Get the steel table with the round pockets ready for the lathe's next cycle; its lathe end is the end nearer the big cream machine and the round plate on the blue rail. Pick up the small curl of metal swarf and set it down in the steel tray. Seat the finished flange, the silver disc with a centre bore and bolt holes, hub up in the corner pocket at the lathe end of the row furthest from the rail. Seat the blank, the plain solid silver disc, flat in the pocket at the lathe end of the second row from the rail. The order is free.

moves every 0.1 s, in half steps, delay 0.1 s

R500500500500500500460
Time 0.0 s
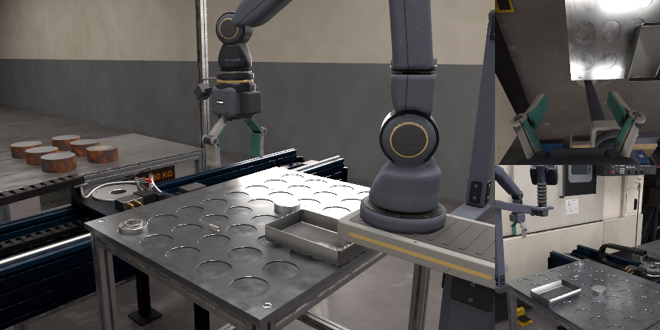C515 R494545436500600500569500572096e554448416

R498506510500500500460
R494514524500500500460
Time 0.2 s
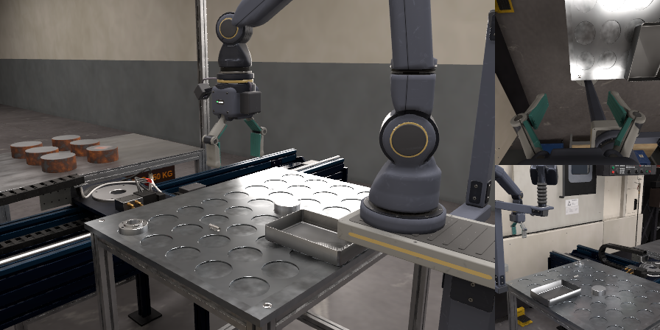C515 R494545436500600500569500572096e554448416

R490526546
R485540570
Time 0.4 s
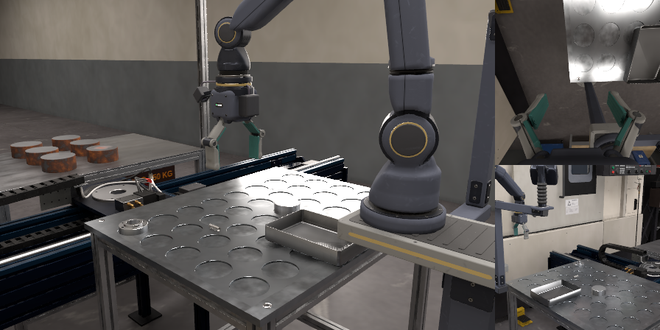C515 R493547440500600500569500572095e552449417

R481548584500500500460
R483550588502500500460
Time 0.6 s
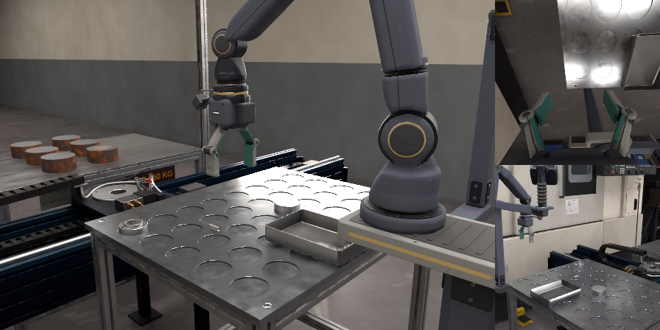C515 R491552449500600499569500572081e546450420

R481550590
R481550590
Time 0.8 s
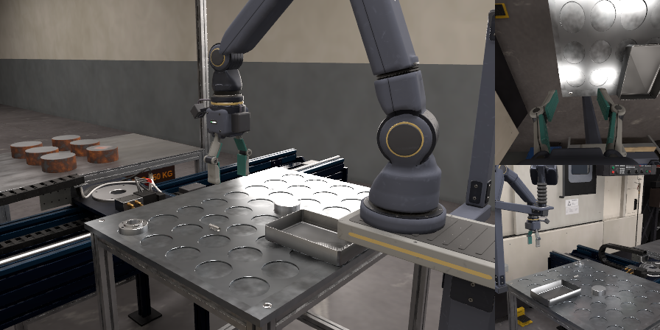C515 R489558458501600500569500572063e539452426

R481550588
R481550588
